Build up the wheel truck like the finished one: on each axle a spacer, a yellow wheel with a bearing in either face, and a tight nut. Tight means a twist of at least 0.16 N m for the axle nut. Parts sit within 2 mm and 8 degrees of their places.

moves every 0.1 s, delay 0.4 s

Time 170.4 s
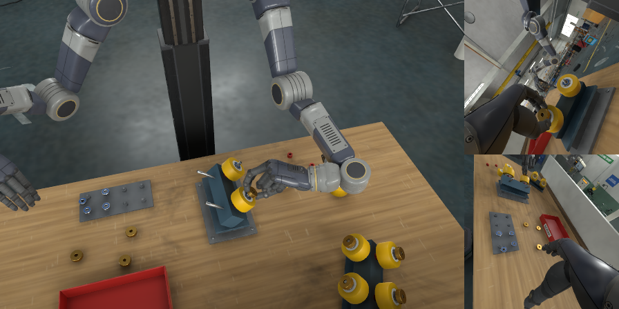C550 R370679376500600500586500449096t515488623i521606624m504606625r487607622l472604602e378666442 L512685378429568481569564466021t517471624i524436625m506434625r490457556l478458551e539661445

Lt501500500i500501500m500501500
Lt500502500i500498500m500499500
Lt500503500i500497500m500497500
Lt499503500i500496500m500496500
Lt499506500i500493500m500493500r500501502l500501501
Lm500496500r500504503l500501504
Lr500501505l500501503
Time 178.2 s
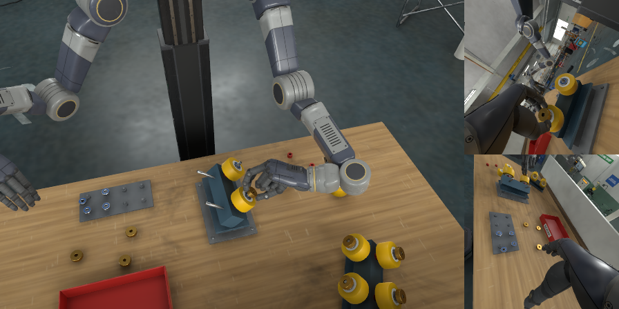C550 R370679376500600500586500449096t515488623i521606624m504606625r487607622l472604602e378666442 L512685378430569482569559459026t516474624i525434625m507432626r490457556l478458551e540659443

Lr500503504
L500499502501499500500r500502503l500500503
L501499502504495501500r500501503l500500502
L501500501509490503500
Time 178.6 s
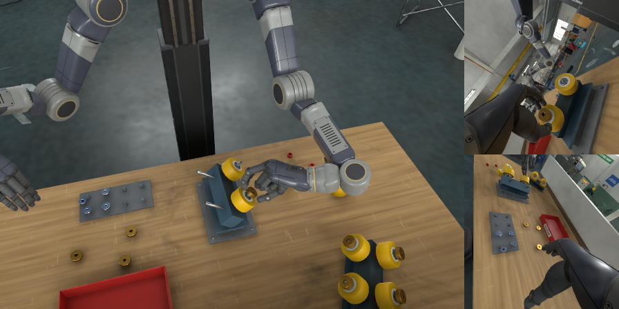C550 R370679376500600500586500449096t515488623i521606624m504606625r487607622l472604602e378666442 L512685378430570483569559459037t515479624i524427626m507427626r490459560l478459554e539659442

L500500501516483504500
L500499501522477506500r500499501l501500501
L500499502527472507500r500499501
L500499502530469508500r500499501
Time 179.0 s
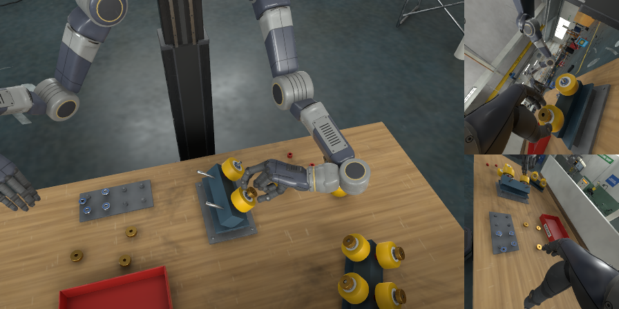C550 R370679376500600500586500449096t515488623i521606624m504606625r487607622l472604602e378666442 L512685378431570482570560463038t515480624i524427626m507427625r490461563l478460558e539660444

L501499503531468509500r500500501
L501499502531468509500r500500501
L501499501531468508500
L500499501531469508500
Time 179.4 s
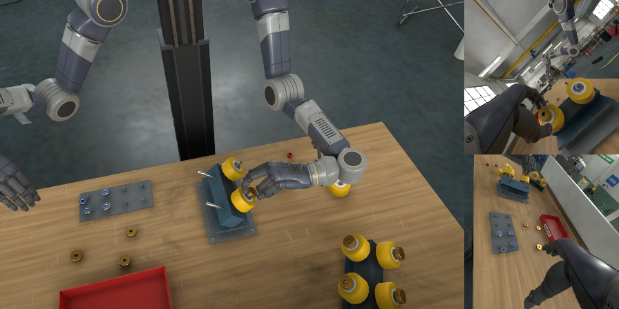C550 R370679376500600500586500449096t515488623i521606624m504606625r487607622l472604602e378666442 L512685378431570482570571508038t515480624i524427626m507427625r490460565l479461559e534670453

L500499501530468509500
L501499500530468509500
L500499500531468508500
L500499501531468508500
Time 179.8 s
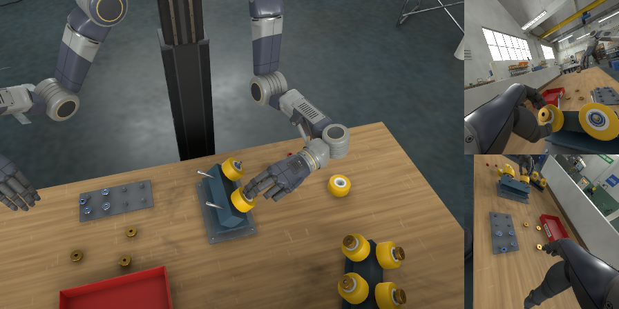C550 R370679376500600500586500449096t515488623i521606624m504606625r487607622l472604602e378666442 L512685378432571482536555575038t515480624i524427626m507427625r490460566l479461560e524680473

L500499501531468509500
L500500500531468509500
L501500500531468508500
L501499501530469507500
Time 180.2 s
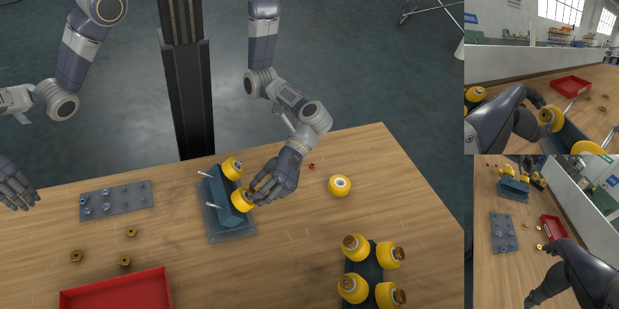C550 R370679376500600500586500449096t515488623i521606624m504606625r487607622l472604602e378666442 L512685378432571482487513598038t515480624i524427626m507427625r490460566l479461560e520682480

L501499501527473507500
L501500501522478506500
L501500501516485504500
L501499501510491502500
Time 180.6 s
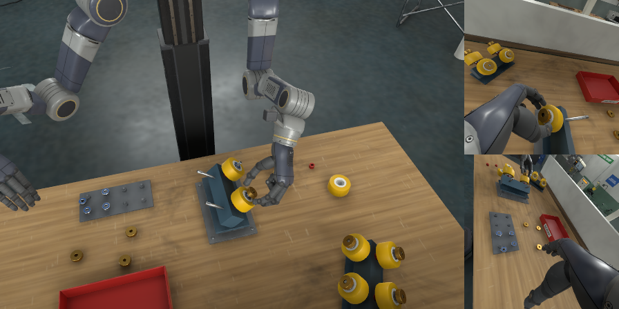C550 R370679376500600500586500449096t515488623i521606624m504606625r487607622l472604602e378666442 L512685378432570481449472581038t515480624i524427626m507427625r490460566l479461560e519681475

hold
hold
hold
Lt500495500i500506500m500505500
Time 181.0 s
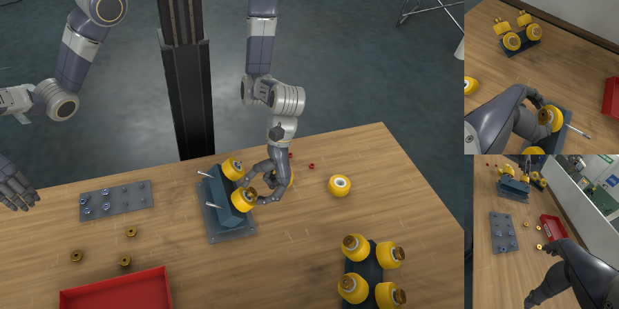C550 R370679376500600500586500449096t515488623i521606624m504606625r487607622l472604602e378666442 L512685378432571482430444543038t515480624i524427626m507427625r490460566l479461560e517677463

hold
Li500506500
Lt499496500i500506500m500505500
Lt499496500i500506500
Lt500496500i500506500m500505500
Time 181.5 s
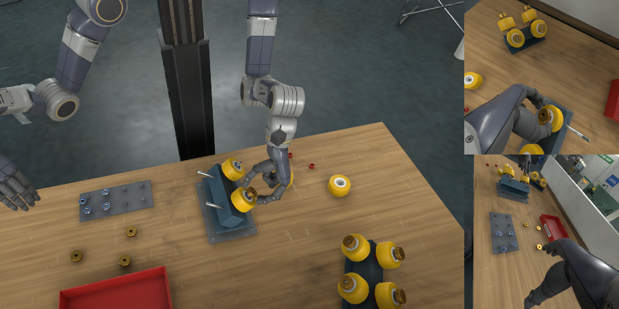C550 R370679376500600500586500449096t515488623i521606624m504606625r487607622l472604602e378666442 L512685378432571482429443541033t516477624i524429626m507429625r490460566l479461560e517677463

Lt500498499i500502499m500501499
Lt501491497i499504498m500503498r500500499l500500499
Lt501485495i499507497m499506497r500500497l500500497
Lt501487497i499506498
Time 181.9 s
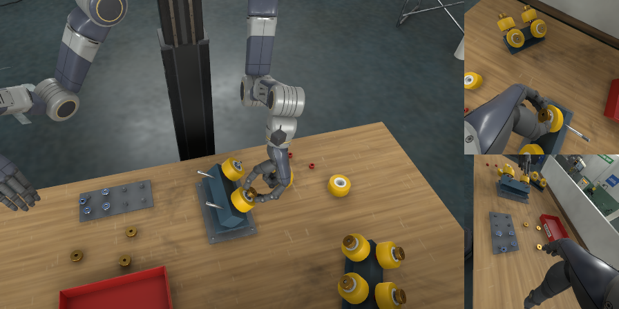C550 R370679376500600500586500449096t515488623i521606624m504606625r487607622l472604602e378666442 L512685378432571482429443541024t515474625i524436626m507434625r490460566l479461560e517677463

L501500501499501500500t501489498m500505499r500500497
L501500501496504499500r500500497l501499498
L501500502492508498500l501499498
L501500502486514497500r500500497l501499498
L500500502481519496500t499487496m500505498r500500497l500500498
